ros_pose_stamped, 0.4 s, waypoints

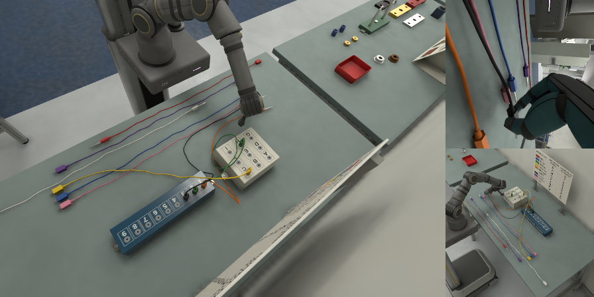R 439 208 37, 10 66 -74, -99 16 0, 4, tips 13 28 104, 13 50 105, 5 38 53. Base. Camera 804 -329 747, -33 36 -87, 62 78 10
pose: {position: {x: 0.4390, y: 0.2077, z: 0.0365}, orientation: {x: -0.606, y: 0.709, z: 0.235, w: 0.273}}
gripper: {position: 0.0036}
thumb: {thumb_x: 0.0134, thumb_y: 0.0280, thumb_z: 0.1038}
index: {index_x: 0.0134, index_y: 0.0502, index_z: 0.1049}
middle: {middle_x: 0.0051, middle_y: 0.0382, middle_z: 0.0526}
base: {forward: 0.0000, left: 0.0000, turn_left: 0.000}

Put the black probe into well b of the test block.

pose: {position: {x: 0.4376, y: 0.2072, z: 0.0509}, orientation: {x: -0.607, y: 0.709, z: 0.236, w: 0.273}}
gripper: {position: 0.0000}
thumb: {thumb_x: 0.0133, thumb_y: 0.0338, thumb_z: 0.1018}
index: {index_x: 0.0143, index_y: 0.0448, index_z: 0.1034}
middle: {middle_x: 0.0050, middle_y: 0.0374, middle_z: 0.0532}
base: {forward: 0.0000, left: -0.0002, turn_left: 0.000}
